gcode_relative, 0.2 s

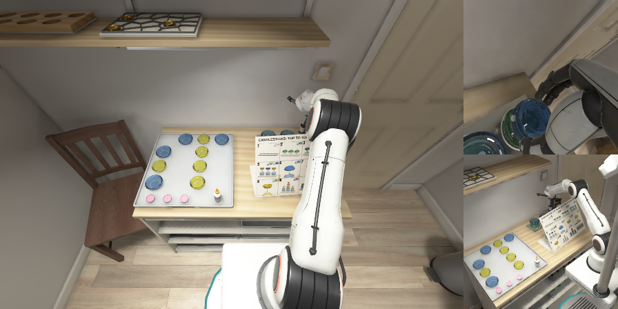R 797 -284 92, 0 -1 -100, 51 -86 1, 77, tips 23 14 177, 34 113 178, 9 113 178, -14 61 80, -31 59 72. Base. Head 0 50. Camera 19 155 828, 64 0 -77, 0 -100 0

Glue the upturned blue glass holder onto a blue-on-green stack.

G91 G1 X0.0 Y0.0 Z0.0 A0.0 B0.0 C0.0 S82.5
M100 (thumb) 0.0 -2.1 0.0
M100 (index) 0.2 3.2 0.1
M100 (middle) 0.0 3.3 0.1
